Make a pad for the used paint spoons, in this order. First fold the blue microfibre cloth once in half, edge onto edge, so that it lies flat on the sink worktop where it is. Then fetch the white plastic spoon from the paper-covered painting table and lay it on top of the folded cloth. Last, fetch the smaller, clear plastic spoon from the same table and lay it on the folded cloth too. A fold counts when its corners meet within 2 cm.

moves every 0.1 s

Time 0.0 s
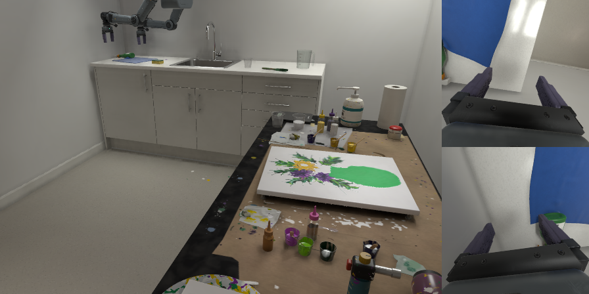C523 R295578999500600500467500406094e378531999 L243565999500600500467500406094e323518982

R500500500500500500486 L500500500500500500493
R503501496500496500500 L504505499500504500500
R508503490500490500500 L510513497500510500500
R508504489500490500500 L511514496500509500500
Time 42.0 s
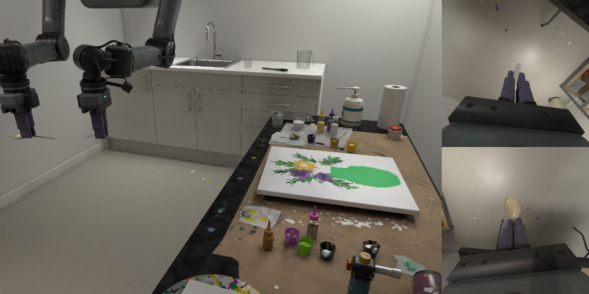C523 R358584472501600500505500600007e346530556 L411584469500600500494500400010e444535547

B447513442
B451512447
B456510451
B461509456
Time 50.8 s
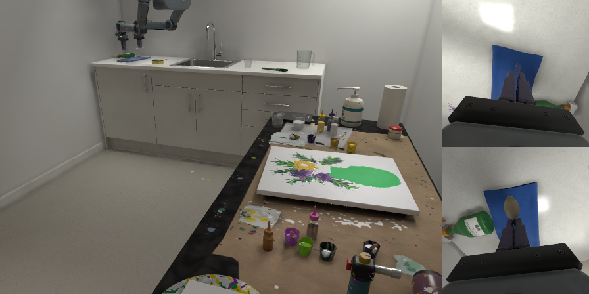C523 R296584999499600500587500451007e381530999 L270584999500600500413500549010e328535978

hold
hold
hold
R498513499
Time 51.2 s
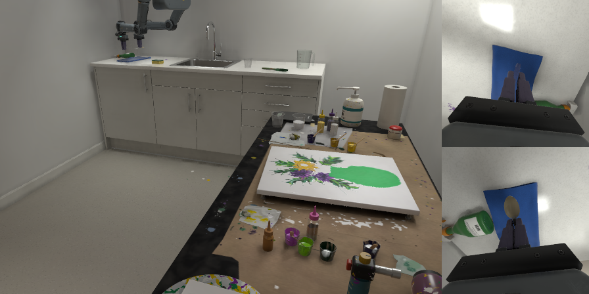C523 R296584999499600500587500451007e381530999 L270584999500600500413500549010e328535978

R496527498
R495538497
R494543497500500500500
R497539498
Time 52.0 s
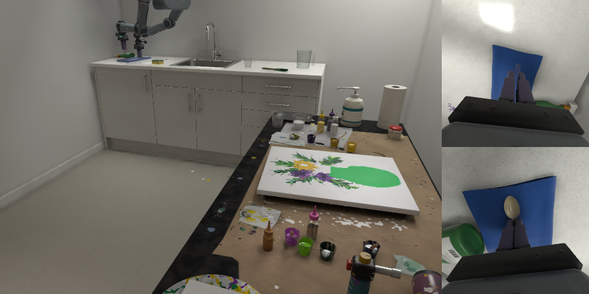C523 R294608999500600500587500451007e377526999 L270584999500600500413500549010e328535978

hold
R501501499
hold
hold
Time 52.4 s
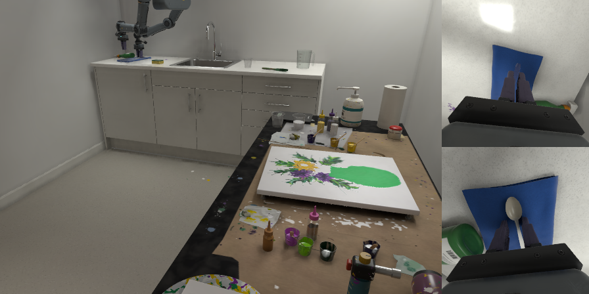C523 R294609999500600500587499451029e377526999 L270584999500600500413500549010e328535978

hold
hold
R500498500
R500489500
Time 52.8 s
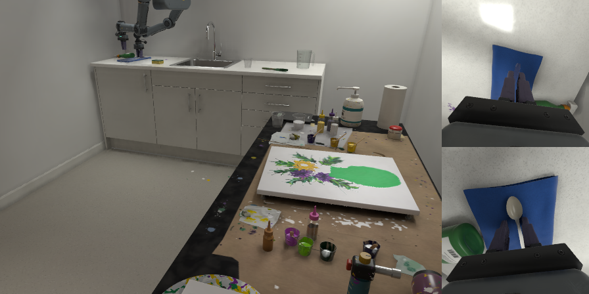C523 R294608999500600500587500451030e377526999 L270584999500600500413500549010e328535978

R500477500 L500502501
R500463500 L502512506
R501453501 L504525511
R502456501500500500500 L506537515
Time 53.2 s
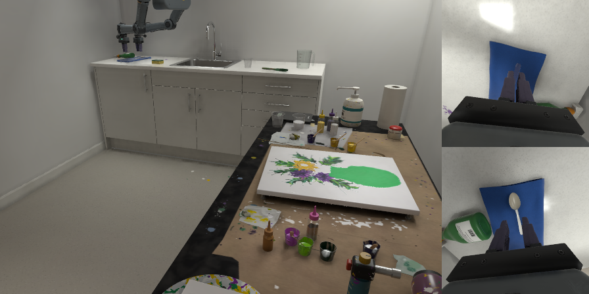C523 R295590999500600500587500451030e380529999 L272592999500600500413500549010e326534978

R502467501 L506544515
R501482500 L504539510
L501530503
L501519500
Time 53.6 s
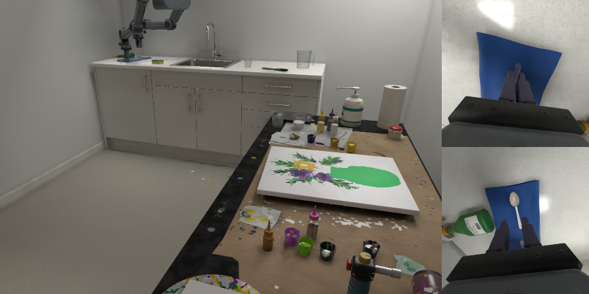C523 R295584999500600500587500451030e380529999 L273607999500600500413500549010e320532978

L500511500500499500520
hold
hold
hold
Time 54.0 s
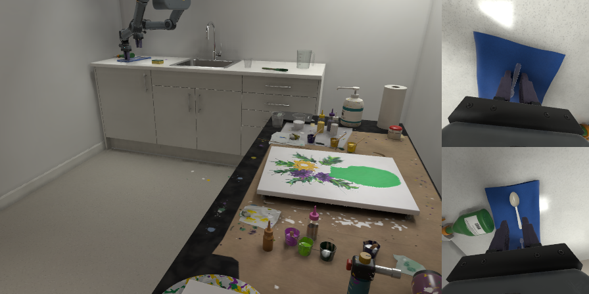C523 R295584999500600500587500451030e380529999 L273609999500600500412500548028e319531978

hold
hold
L500499500
L500492500
L500483499
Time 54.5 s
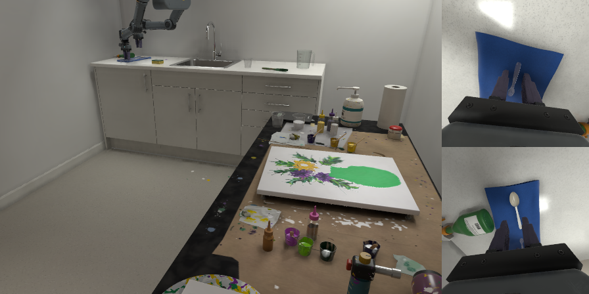C523 R295584999500600500587500451030e380529999 L273606999500600500412500548030e319532978

L499473497
L496466493
L493464489
L492466486
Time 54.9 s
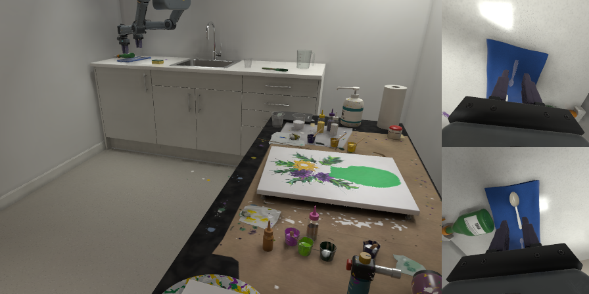C523 R295584999500600500587500451030e380529999 L271591999500600500412500548030e324534978

L493472485
L494479488
L496489493
L499497498
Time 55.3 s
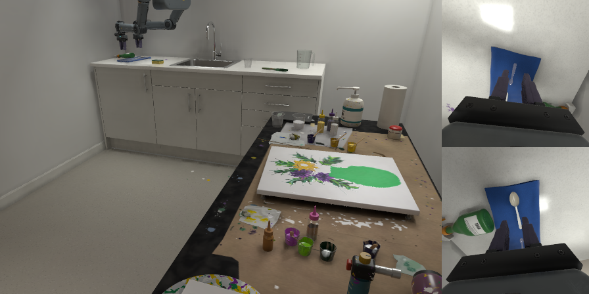C523 R295584999500600500587500451030e380529999 L269584999500600500412500548030e328534979

hold
hold
hold
hold
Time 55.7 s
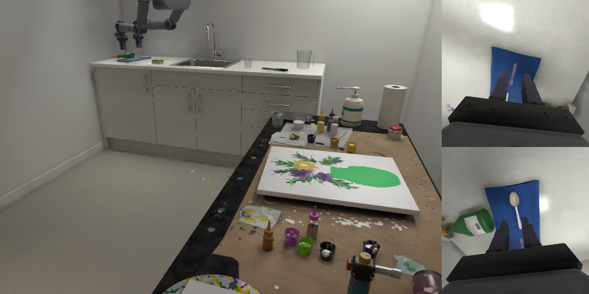C523 R295584999500600500587500451030e380529999 L269584999500600500412500548030e327534979

hold
hold
hold
hold
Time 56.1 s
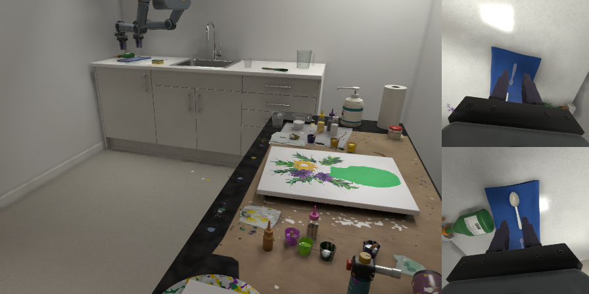C523 R295584999500600500587500451030e380529999 L269584999500600500412500548030e327534979

done
